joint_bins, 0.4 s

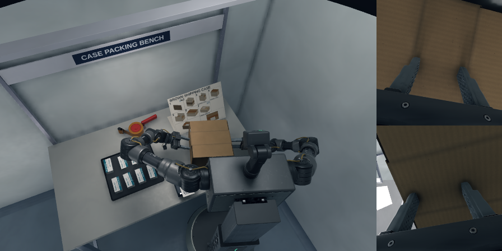R joints 51 38 -103 88 15 40 -35, 457 -54 138, 3 100 0, -4 0 -100, 69. L joints 73 58 -110 94 -19 38 45, 468 241 145, -3 -87 -49, 100 -1 -4, 61. Torso joints 796. Base. Camera -382 319 1649, 55 -5 -83, -6 -100 2

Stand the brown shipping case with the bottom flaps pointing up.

140 134 140 132 105 141 181 162 122 130 147 131 124 145 182 140 128 128 128 128
